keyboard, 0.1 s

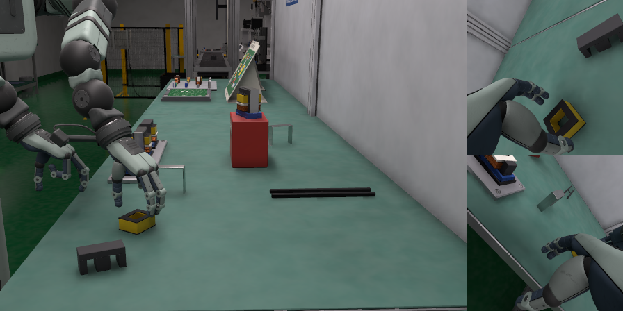R -337 301 890, 0 100 1, 100 0 5, 70, tips 12 -2 104, 20 81 106, 5 81 105, -8 34 55. L -168 299 778, 0 100 0, -87 0 49, 65, tips 12 0 104, 20 -78 105, 5 -78 105, -8 -34 55. Base. Camera 342, 0 26 97, 100 -1 0

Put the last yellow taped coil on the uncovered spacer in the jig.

R> w1 L> w1
